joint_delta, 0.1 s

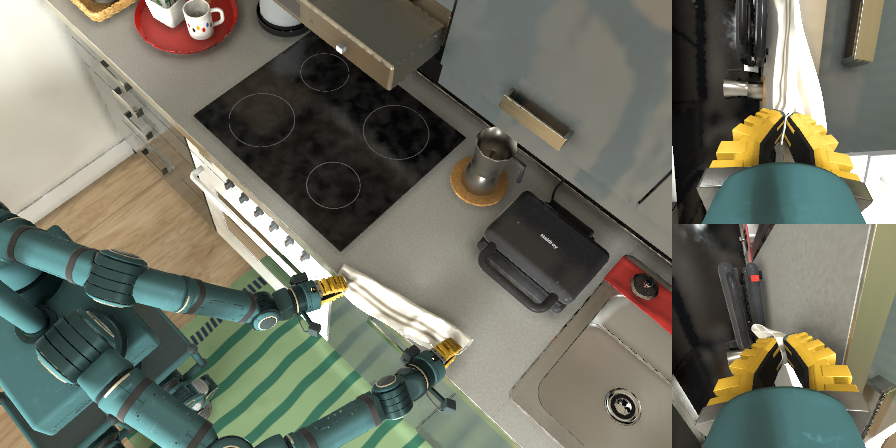R joints -95 -77 -96 69 117 -17 48, 618 -681 940, 93 -10 -36, -37 -10 -92, 1. L joints -71 93 -30 69 59 -38 72, 559 -398 907, 91 -37 -19, -18 7 -98, 0. Torso joints 105. Camera 170 -710 2226, 34 30 -89, 71 -71 3

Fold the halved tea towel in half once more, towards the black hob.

R500500500500500500500502
